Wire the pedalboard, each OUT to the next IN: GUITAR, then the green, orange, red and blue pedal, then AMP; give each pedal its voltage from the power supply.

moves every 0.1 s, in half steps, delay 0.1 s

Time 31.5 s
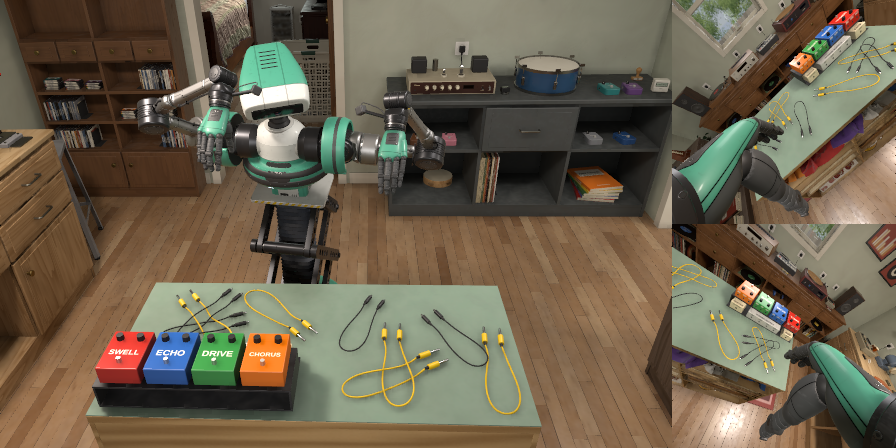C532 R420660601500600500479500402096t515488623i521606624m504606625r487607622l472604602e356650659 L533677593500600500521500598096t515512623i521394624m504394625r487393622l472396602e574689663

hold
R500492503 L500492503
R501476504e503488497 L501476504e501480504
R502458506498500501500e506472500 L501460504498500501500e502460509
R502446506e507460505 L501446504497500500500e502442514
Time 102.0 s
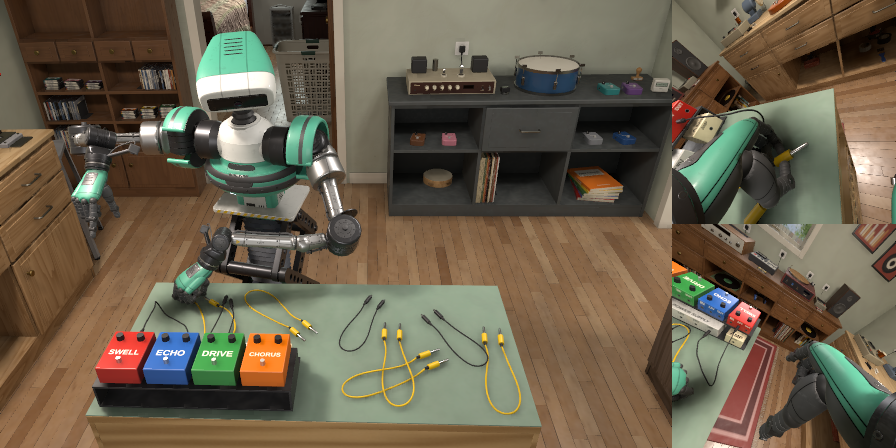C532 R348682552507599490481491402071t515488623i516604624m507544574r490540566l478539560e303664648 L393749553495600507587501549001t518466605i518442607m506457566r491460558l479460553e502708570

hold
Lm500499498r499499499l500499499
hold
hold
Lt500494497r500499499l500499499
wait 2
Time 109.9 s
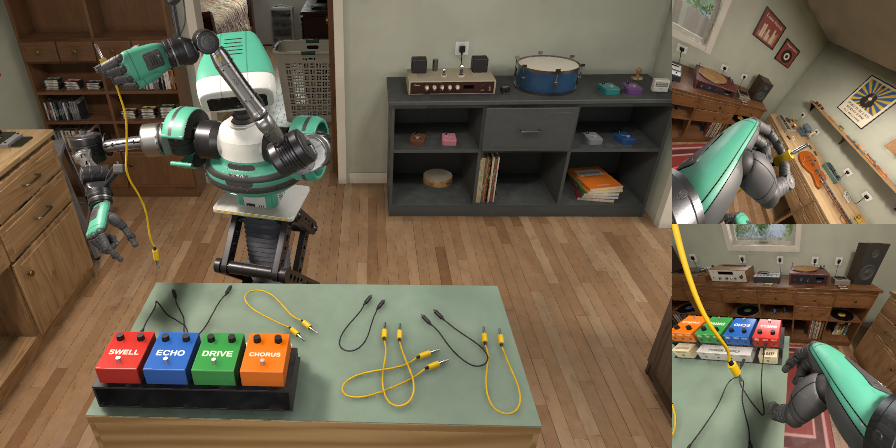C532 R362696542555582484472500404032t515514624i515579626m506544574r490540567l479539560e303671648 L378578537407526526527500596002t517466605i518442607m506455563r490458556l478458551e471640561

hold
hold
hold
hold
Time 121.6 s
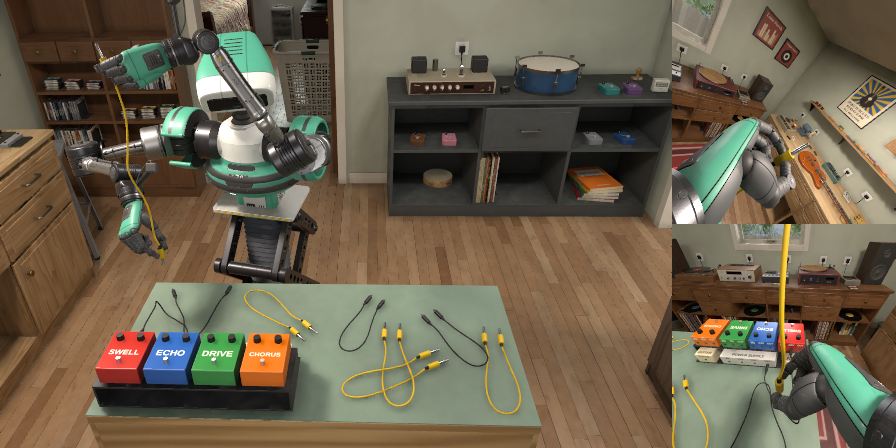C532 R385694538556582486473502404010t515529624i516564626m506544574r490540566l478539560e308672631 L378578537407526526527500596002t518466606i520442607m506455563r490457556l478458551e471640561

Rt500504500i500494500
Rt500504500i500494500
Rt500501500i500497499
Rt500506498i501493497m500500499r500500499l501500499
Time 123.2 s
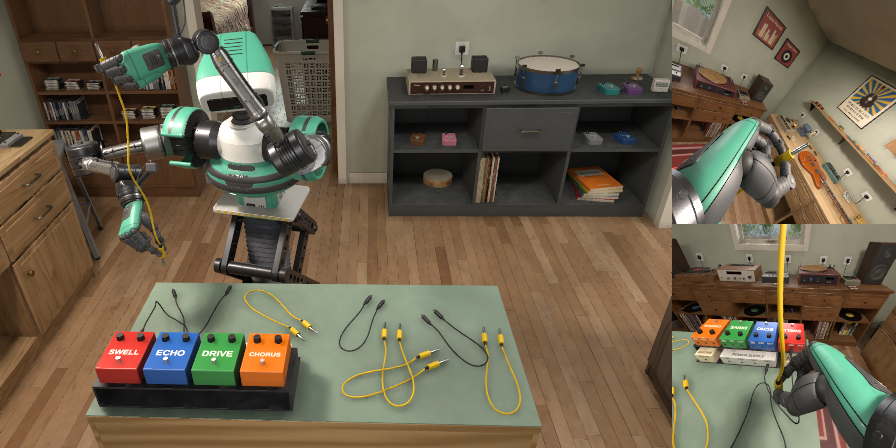C532 R385694538556582486473502404002t515534624i518557626m506544564r490541557l479541552e308672631 L378578537407526526527500596002t518466606i520442607m506455563r490457556l478458551e471640561

Ri499493498m500501500r500502500l500501500 L516514494499500498500
Ri500494498m500500501r500501501l500500501 L535530489
L555546482499500496500
Ri501493498m500500501 L569558476499502493500
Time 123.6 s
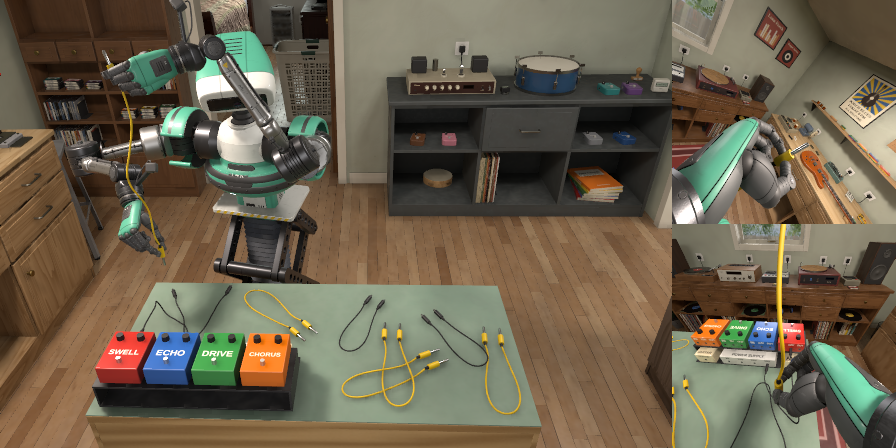C532 R385694538556582485473501404003t515533624i516557626m507545564r490543557l478541552e308672631 L383583536407527525527501596002t518466606i520442607m506455563r490457556l478458551e474644560

R500496500500496503500 L577568474499502493500
R498492501501492507500 L580576471499500493500e575566489
R496484501503488513500 L578586471498500491500
R493474501505482522500 L572590473498502491500
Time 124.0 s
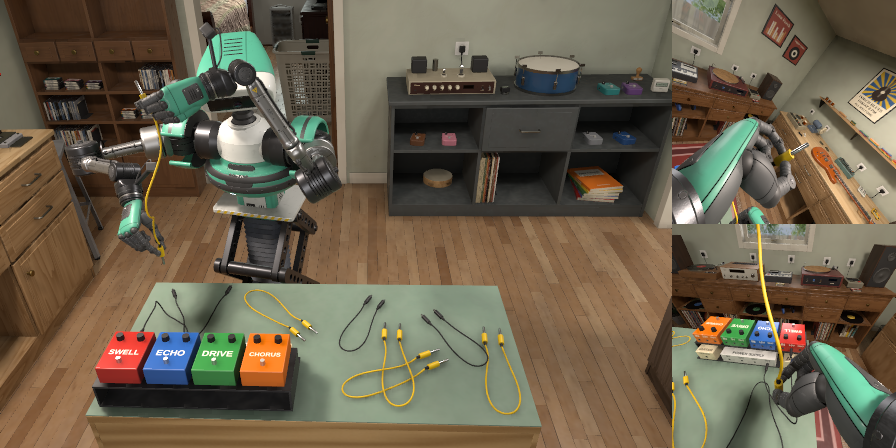C532 R385693538553584488477501403003t515533624i516558626m507545564r490543557l478541552e308671630 L399598530408532525526500597002t518466606i520442607m506455563r490457556l478458551e487657556

R490464501506472532500 L560592478498502491500
R489458499504466539500 L547584481498502494500
R487454500501462541500 L531572490498502494500
R487454503499462543500 L517562496
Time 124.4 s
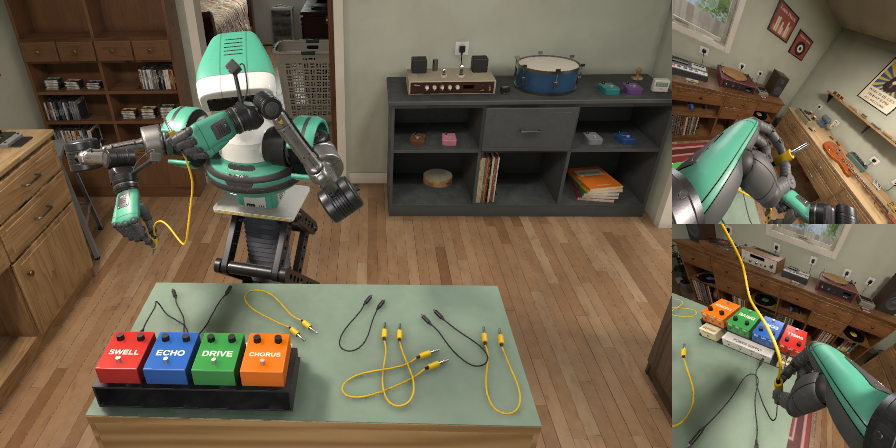C532 R381685538529596501501501400003t515533624i516558626m507545564r490543557l478541552e312664623 L412619525410537525527501596002t518466606i520442607m506455563r490457556l478458551e502674558

R487454506495462544500 L510554499500500494500
R487456506492462543500e516464481 L507552499500500494500
R487456506491462542500e512462490 L506550500499500496500
R487456506488462542500 L504552499499502496500
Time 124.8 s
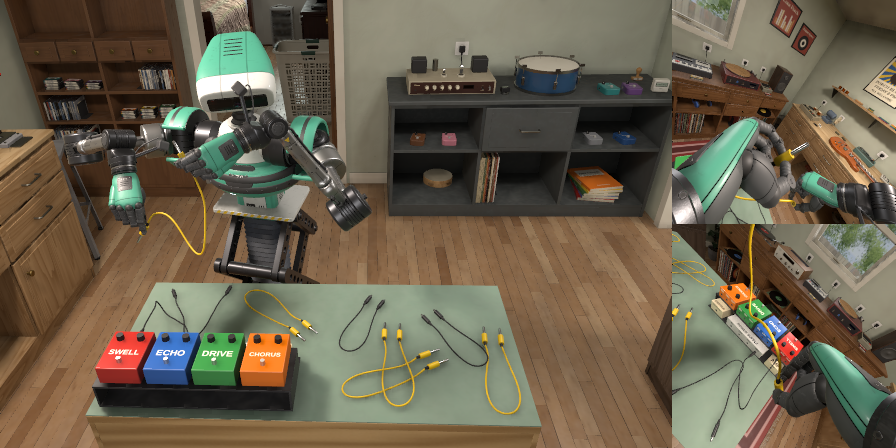C532 R377675539497600500528501404003t515533624i516558626m507545564r490543557l478541552e315657619 L414631525412540525527500596002t518466606i520442607m506455563r490457556l478458551e507682561

R487454506484460540500 L506550498499502496500
R487456509481460540500 L507552496499500496500
R487458509477462538500 L509552498499500496500
R485460510476462536500 L510552499499500496500
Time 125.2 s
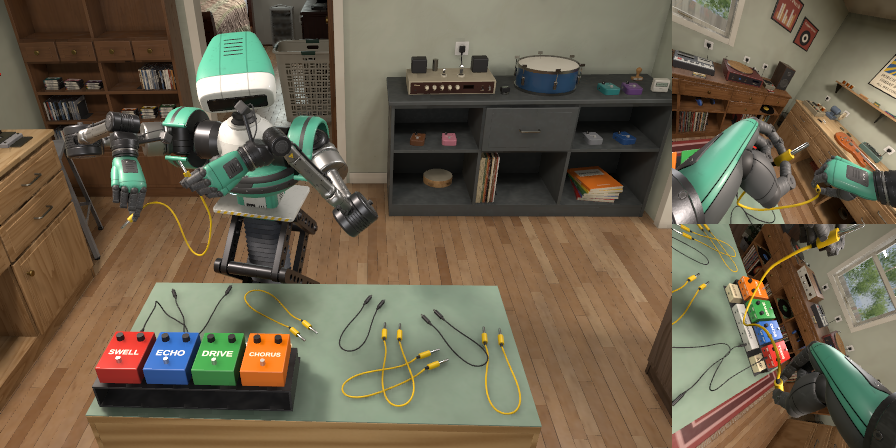C532 R373666540471594482555500416003t515533624i516558626m507545564r490543557l478541552e315653620 L415642524413542525527500596002t518466606i520442607m506455563r490457556l478458551e511688564

R484460509473462533500 L510552499499500496500
R482460510472462532500 L507552499
R481460511469462529500 L507552499499500496500e525520523
R481462511470462526500 L509552498e525518523
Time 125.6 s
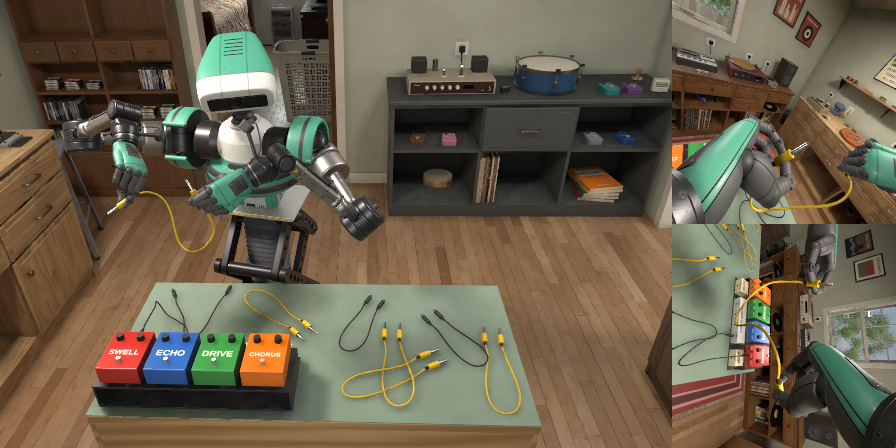C532 R369657541459578453576500435003t515533624i516558626m507545564r490543557l478541552e311653627 L417654524414545524527500596002t518466606i520442607m506455563r490457556l478458551e516693568

R481466511470466523500 L509548498499500496500
R482472510473470518500t500506499 L507542499
R485476507478476511500 L504530499t501493497i500507497
R488482505484484509500 L502522499499500498500
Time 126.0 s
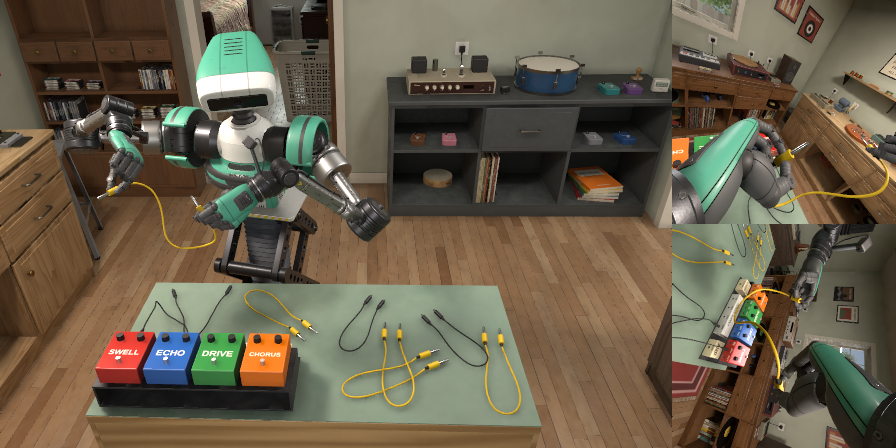C532 R365650542463561430588500453003t515533624i516558626m507545564r490543557l478541552e307656636 L419663524415547524527500596002t518466606i519442607m506455563r490457556l478458551e520697572

hold
R500496500498498501500t501506498
L501500502
hold
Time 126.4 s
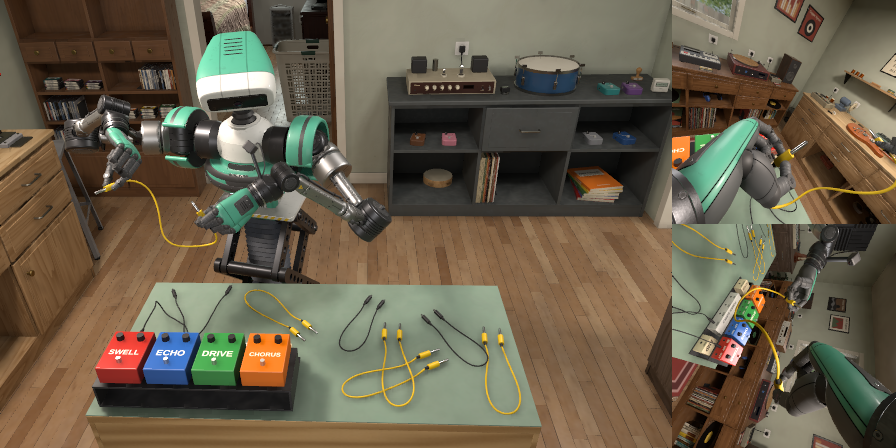C532 R365649542464558427590500456003t515533624i516558626m507545564r490543557l478541552e306657638 L419664523415547524527501596002t518466606i518442608m506455563r490457556l478458551e520697573

hold
hold
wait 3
B500498500
B502489500
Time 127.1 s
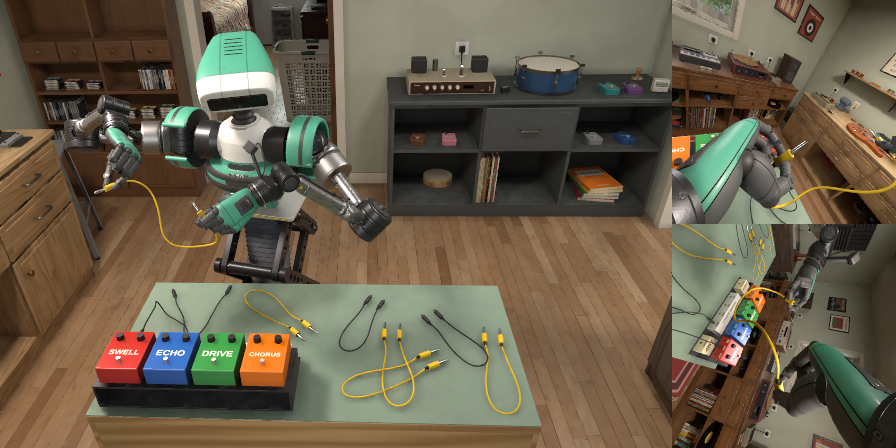C532 R365649542464558427590500456003t515533624i516558626m507545564r490543557l478541552e306657638 L419664524415547524527501596002t518466606i518442608m506455563r490457556l478458551e520697573

B505474500
R488502502 B507460500
B508452499
B508450499
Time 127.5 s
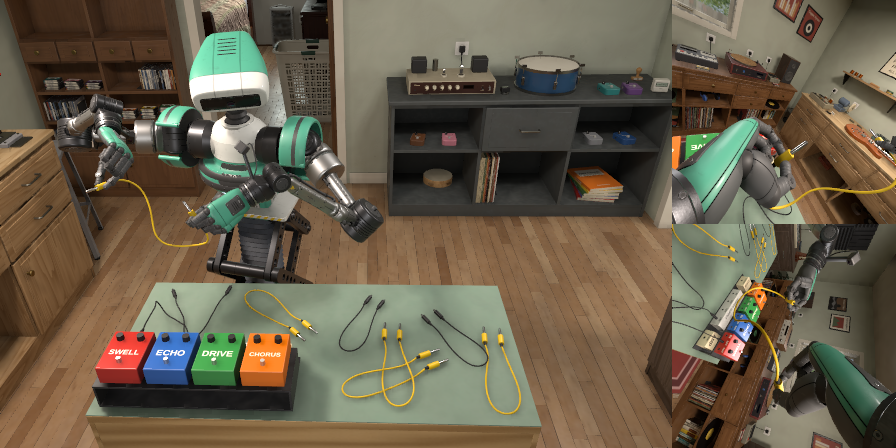C532 R357648543464558427590501456003t515533624i516558626m507545564r490543557l478541552e296657639 L411664524415547524527501596002t518466606i518442608m506455563r490457556l478458551e510697574

L498498501 B508453500
B506463500
B504478500
hold
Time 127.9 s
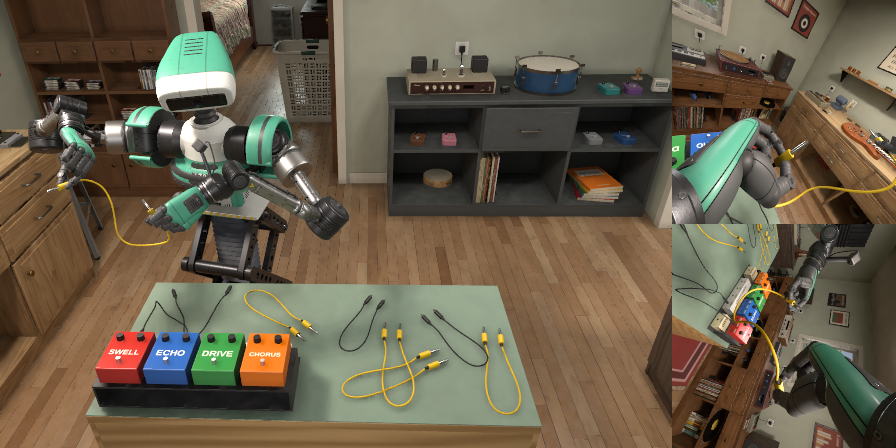C532 R334649546464558427590500456003t515533624i516558626m507545564r490543557l478541552e277657641 L388664527415548524527501596002t518466606i518442608m506455563r490457556l478458551e491697576

hold
hold
hold
hold
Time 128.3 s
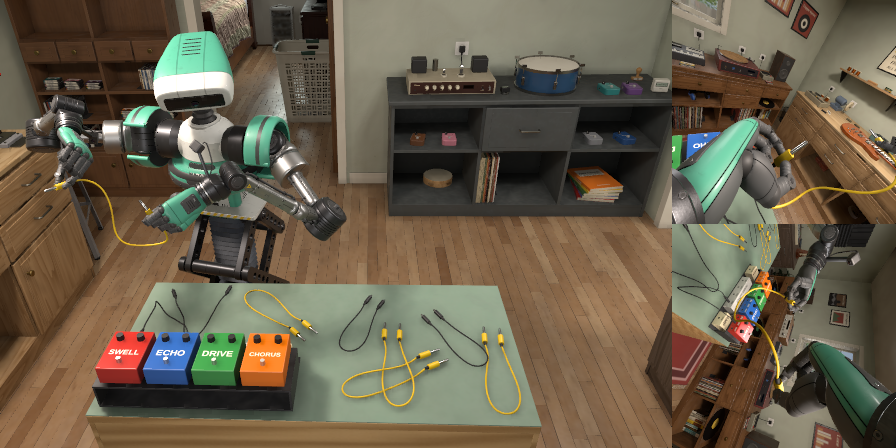C532 R334649545464558427590501456003t515533624i516558626m507545564r490543557l478541552e275657641 L388664527415547524527501596002t518466606i518442608m506455563r490457556l478458551e489697576

hold
hold
hold
Lt500494497
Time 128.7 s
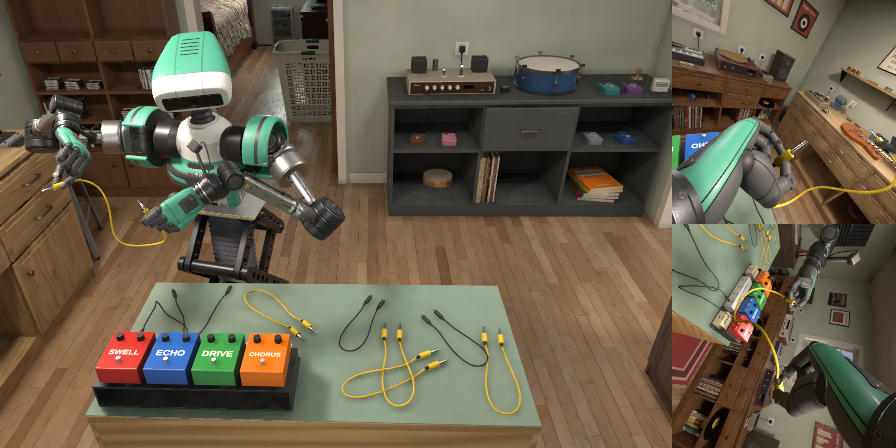C532 R333649546464558427590500456003t515533624i516558626m507545564r490543557l478541552e275657641 L387664527415547524527501596002t518466606i518442608m506455563r490457556l478458551e489697576

hold
hold
hold
Rt499505499i501492498
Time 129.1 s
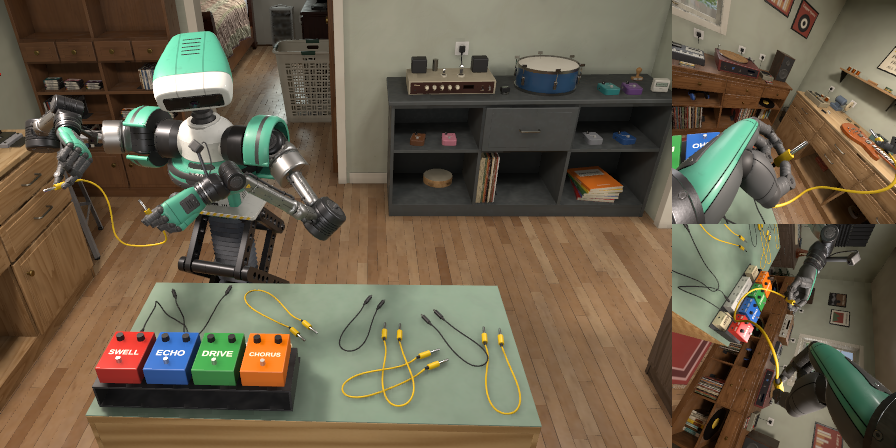C532 R333649546464558427590500456003t515533624i516558626m507545564r490543557l478541552e275657641 L387664527415547524527501596002t518466606i518442608m506455563r490457556l478458551e489697576

hold
hold
Rt501507498
hold
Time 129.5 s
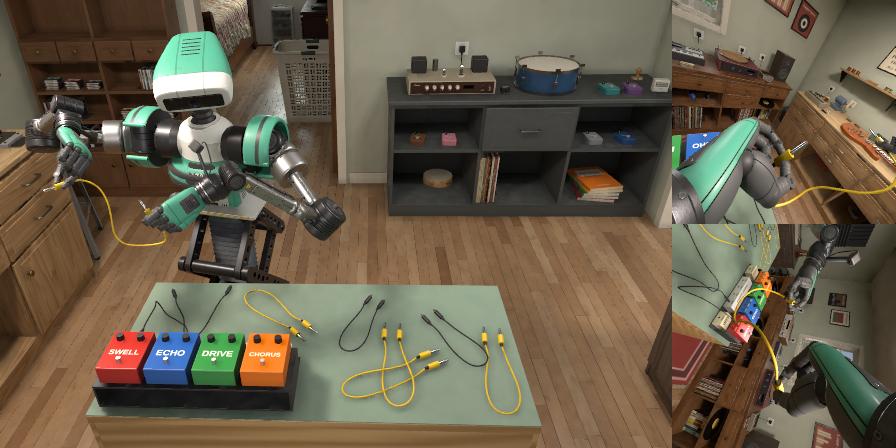C532 R333649546464558427590500456003t514532624i516557626m507545565r490543557l478541552e275657641 L387664527415547524527501596002t518466606i518442608m506455563r490457556l478458551e489697576

hold
R509514495500496500500 L507502499499490493500
R517530489502494499500 L513508497501480486500
R524548482502490499500 L519514494502472477500
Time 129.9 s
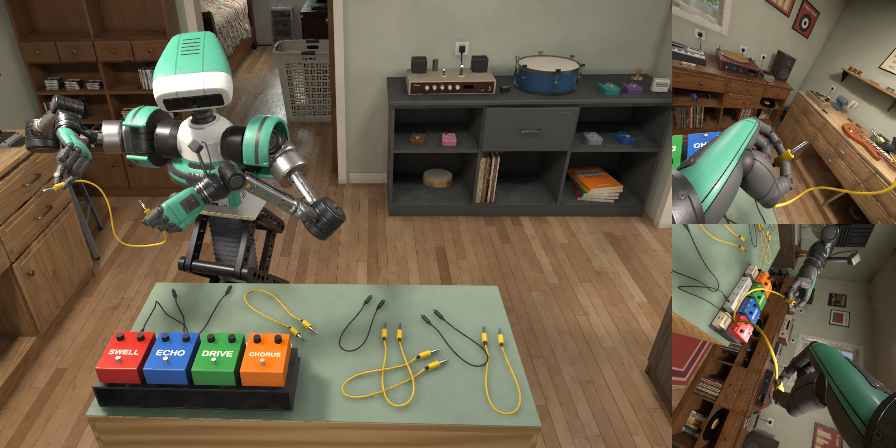C532 R334650545465558426590500457003t515533624i516557626m507545565r490543557l478541552e275657641 L388664527415549521525500597002t518466606i518442608m506455563r490457556l478458551e489697576

R530560477502488499500 L523520493504466473500
R535568476502486499500 L526522491505460469500
R540572476502484499500 L528524489507458468500
R540574476503484500500 L528524489511456467500
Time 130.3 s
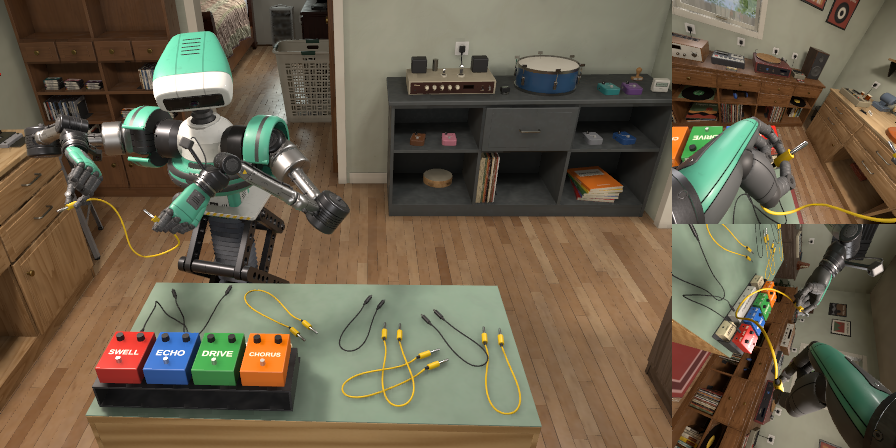C532 R341664540473559424594500466003t515533624i516557626m507545565r490543557l478541552e276663637 L394670524425566501496495600002t518466606i518442608m506455563r490457556l478458551e491689574

R540572476504484499500 L528526489515454469500
R539572475503482497500e509524477 L527526488518454469500
R539572475502482499500e511522475 L528528487521456472500
R539572475502484499500i501492497e512524474 L528526487522456473500e467460473
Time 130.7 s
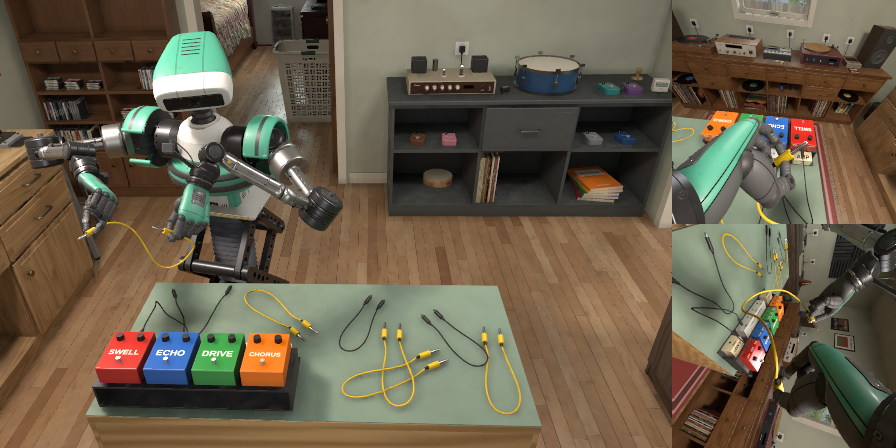C532 R349678535481561423597500476003t515533624i516557626m507545565r490543557l478541552e277667633 L400675522441580488466489593002t518466606i518442608m506455563r490457556l478458551e486685569

R540572476503484497500i501493497e515526471 L528528487526456475500e473448478
R539570475502484499500i501492497 L530526485529456478500e480438483
R536570475502484499500t501509498i501491497 L528526484530456480500e487418488
R539570475503484500500t502510497i502490496m500500499r500500499l500500499 L528526484531456484500t499494497i502508496e492408494
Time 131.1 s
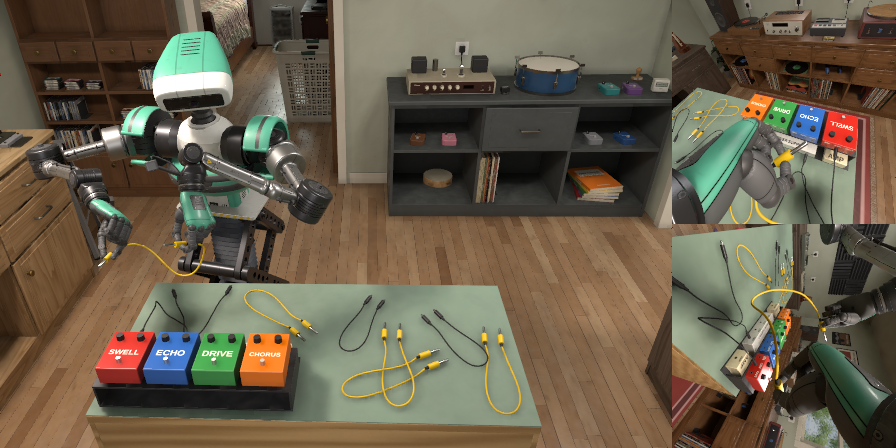C532 R358693530491563423599500488003t515533624i516557626m507545565r490543557l478541552e280672627 L407682519460591487436482574002t518466606i518442608m506455563r490457556l478458551e480675565

R542572475503484500500t502512497i502488496 L531526484532456488500e492416499
R540578473502484499500t501510497i502490496m500500498r500501499 L531530484532456491500e483438499
R535588473502486499500t501511497i502489496 L530536483530460493500e480454498
R522604473502492499500t501512496i502487495l501501500 L519546482520474496500e486472499
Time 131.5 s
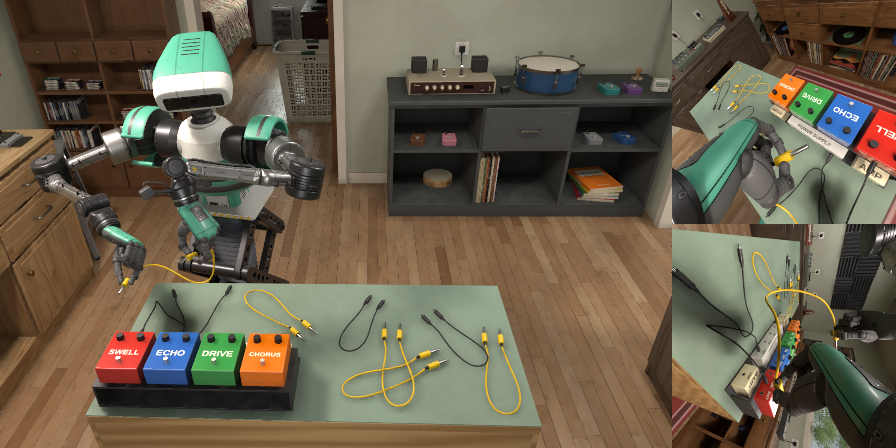C532 R367709524500564424600500500003t515533624i516557626m507545564r490543557l478541551e285679620 L413688515471596498414475544002t517466606i519442608m506455563r490457556l478458551e478659564

R510614478502496499500t501514496i502485495 L507552481510488499500e497484503
R507606484500498500500 L500554484e498494501
R512586487r500500499 L500548487e497494500
R527554488t502514496 L499538490
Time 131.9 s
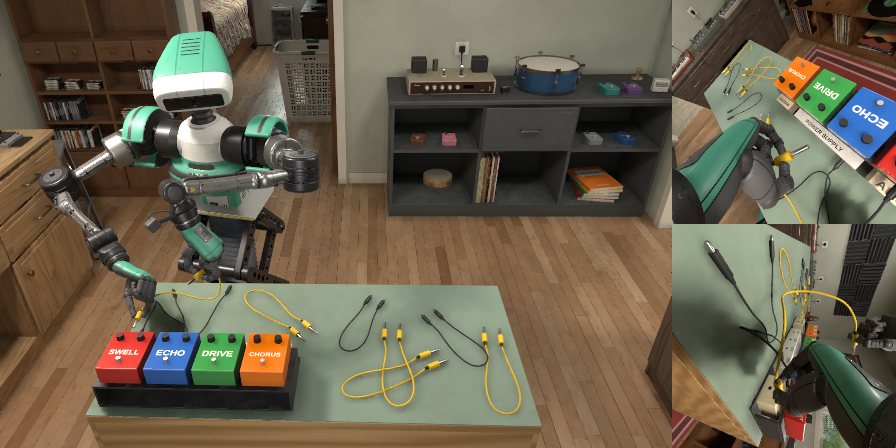C532 R370732519504565424600499504002t515533624i516556626m507545563r490543556l478542551e291688616 L416699512472596504409472530002t516466606i520442608m506455563r490457555l478458551e476654564

R538526486t502515495i503484494 L499530493
R534506481 L499524493
R524504482t501511497i502489496 L500520494
R512500490t501507498i501492497 L500510497
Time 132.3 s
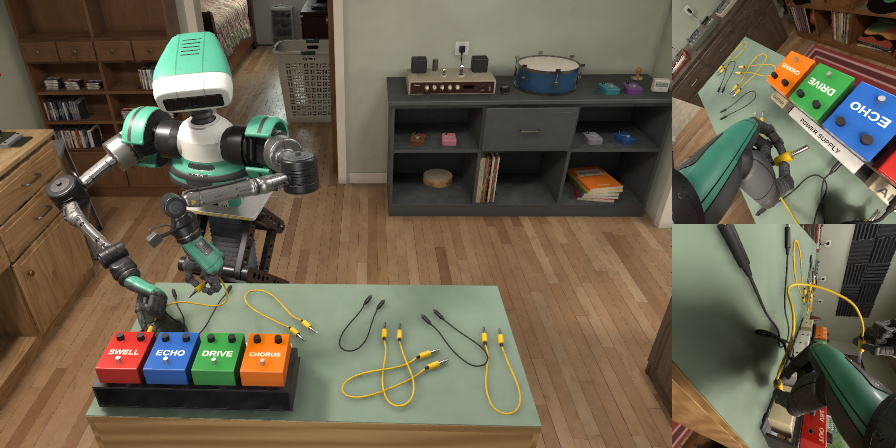C532 R377740516503565424600499504002t515533624i517556626m507545563r490543556l478542551e297693611 L416706510472596504409472530002t516466606i520442608m506455563r490457555l478458551e475656564

Rm500500501r500499501l500499501
R500498500m500500502
Rr500499501
hold
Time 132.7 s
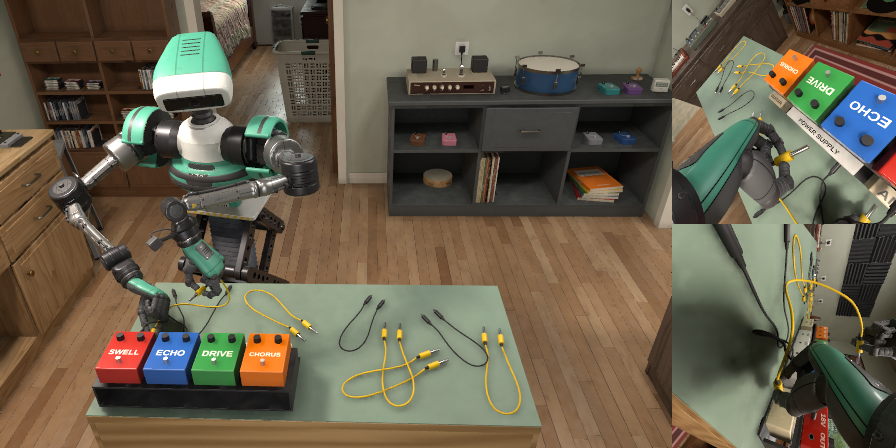C532 R379740514503565424600499504003t515533624i516557626m507545564r490542557l478541552e299693610 L416707509472596504409472530002t516466606i520442608m506455563r490457555l478458551e475656563

L500500500
hold
Lt502494497
R497500497498506501500
R498498494497510500500
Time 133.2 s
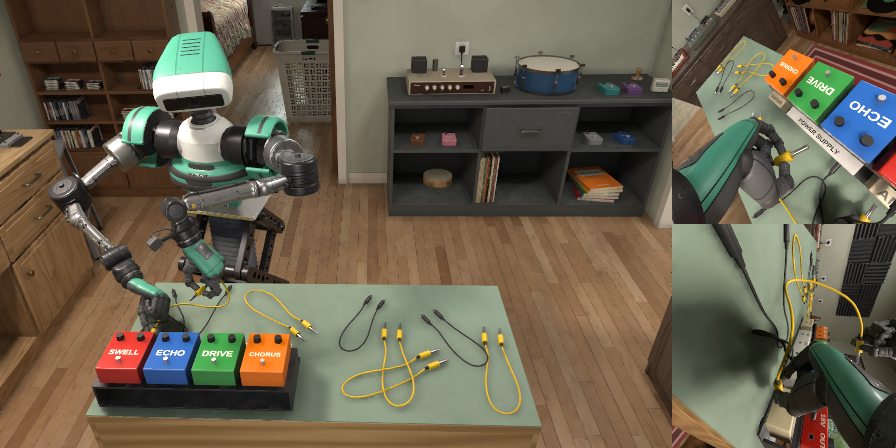C532 R378740514502565424600500502003t515533624i516557626m507545564r490542557l478541552e299693610 L416707509472596504409472530002t517466606i520442608m506455563r490457555l478458551e475656563

R499498496497510500500
R499498496496508501500
hold
R500498500
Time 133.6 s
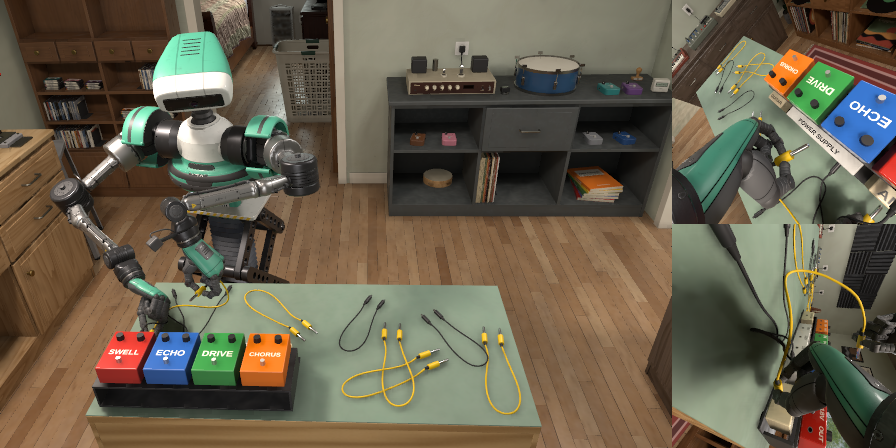C532 R378740513498563422600500497003t515533624i516557626m507545564r490542557l478541552e300695610 L416707509472596504409472530002t517466606i520442608m506455563r490457555l478458551e475656563

hold
hold
R500500497
R501498492
R501498492
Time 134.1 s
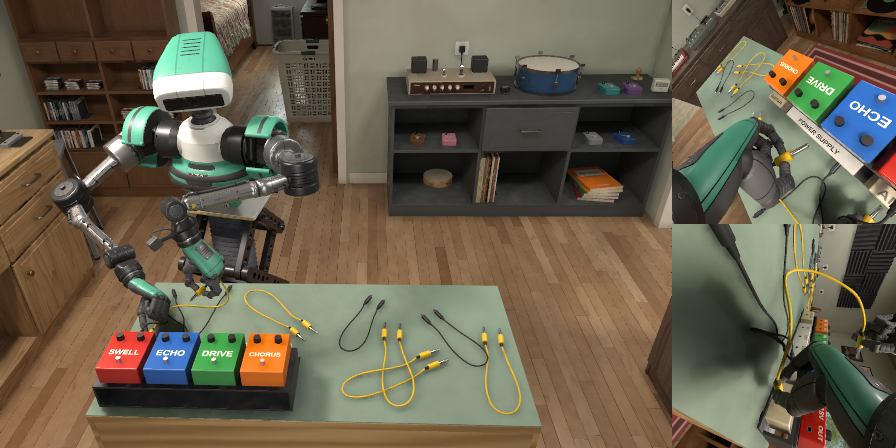C532 R378740512497563422600500497003t515533624i516557626m507545564r490542557l478541552e300695610 L416707509472596504409472530002t517466606i520442608m506455563r490457555l478458551e475656563

R499498493
R499500493499502498500
R499498493
R499498496500500500500
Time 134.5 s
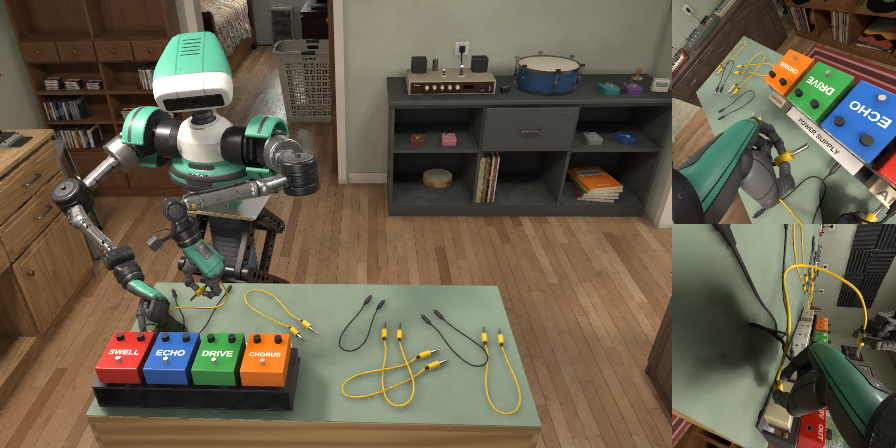C532 R378739511497563422600500496003t515533624i516557626m507545564r490542557l478541552e301695609 L416707509472596504409472530002t517466606i520442608m506455563r490457555l478458551e475656563

hold
R500500500
hold
hold
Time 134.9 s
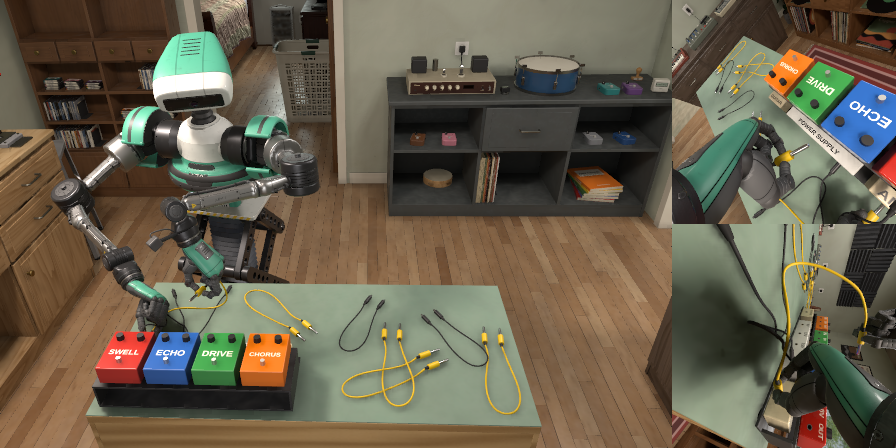C532 R378739510497563422600500496003t515533624i516557626m507545564r490542557l478541552e301694609 L416707509472596504409472530002t517466606i520442608m506455563r490457555l478458551e475656563

R500500494t501509498i501490497r500500501
R500500487498500501500t501511497i501489496r500501500
R500498482t501512497i502488496m500500499r500501499l500500499
R500498479
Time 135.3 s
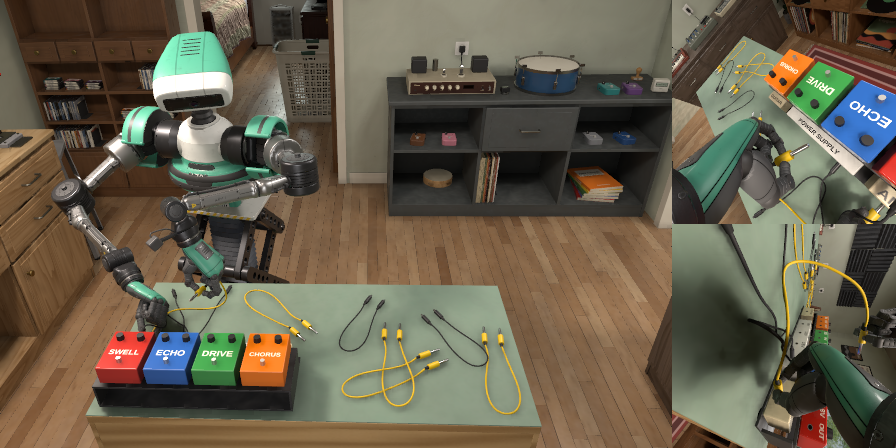C532 R378740509497563422600500496003t515533624i516556626m507545564r490542558l478541552e302694608 L416707509472596504409472530002t517466606i520442608m506455563r490457556l478458551e475656563

R498498476t501514496i502486495l500501499
R496500474499502498500t501516495i502484494m500500499e511488488
R496500474t501518494i503482493e512490487
R496502474t501521493i503481492
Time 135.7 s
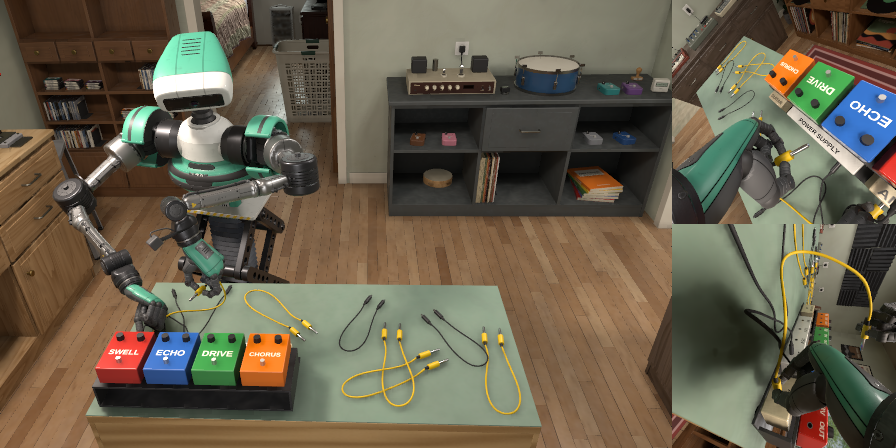C532 R378739504497562421600499496001t516534624i516554625m507545563r490543556l478542551e304692605 L415707510472596504409472530002t517466606i520442608m506455563r490457555l478458551e475656563

R496506483t502521492i504480491r499500499
R492512491501500502500t503510497i500488495r499500500
Rm500500501r500500501l501499501
Rt504507498i500487494m500500502
